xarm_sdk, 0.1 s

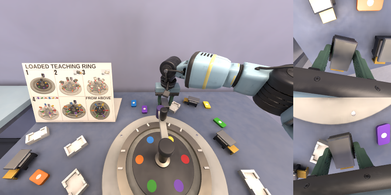R 594 -97 71, 0 0 -100, 1 100 0, 47. L 220 466 72, 0 0 -100, -53 -85 0, 47. Base. Head 0 41. Camera 215 0 448, 75 0 -66, 0 -100 0
right.set_servo_cartesian([593.7, -96.8, 71.0, 179.9, 0.2, 179.3])
right.set_gripper_position(367)
left.set_servo_cartesian([219.9, 465.7, 72.0, 179.8, 0.1, -32.1])
left.set_gripper_position(366)
base.move(0.0, 0.0, 0.0)
head.move(0.0, 41.4)

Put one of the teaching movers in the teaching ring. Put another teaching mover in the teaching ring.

right.set_servo_cartesian([552.3, -126.6, 91.5, 180.0, -0.3, 163.7])
right.set_gripper_position(301)
left.set_servo_cartesian([252.9, 431.5, 91.3, 179.8, 0.1, -39.2])
left.set_gripper_position(294)
base.move(0.1, 0.0, 0.0)
head.move(0.2, 41.4)
